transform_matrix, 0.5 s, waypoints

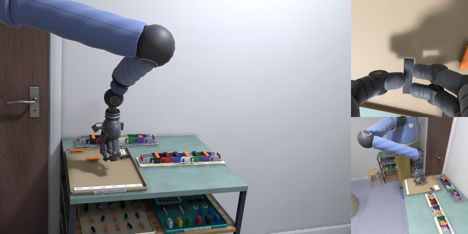R 543 -404 64, 3 5 -100, 45 89 5, 7, tips 0 -17 159, 15 12 161, -15 12 160. Base. Camera -619 -1371 717, 83 48 -29, 52 -85 10
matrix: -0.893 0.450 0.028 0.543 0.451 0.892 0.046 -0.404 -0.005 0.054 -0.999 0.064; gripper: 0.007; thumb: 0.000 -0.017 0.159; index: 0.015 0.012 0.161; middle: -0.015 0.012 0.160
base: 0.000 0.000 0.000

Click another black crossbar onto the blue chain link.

matrix: -0.998 -0.063 0.001 0.648 -0.063 0.997 0.047 -0.322 -0.004 0.047 -0.999 0.068; gripper: 0.000; thumb: 0.000 -0.011 0.156; index: 0.015 0.007 0.158; middle: -0.015 0.009 0.158
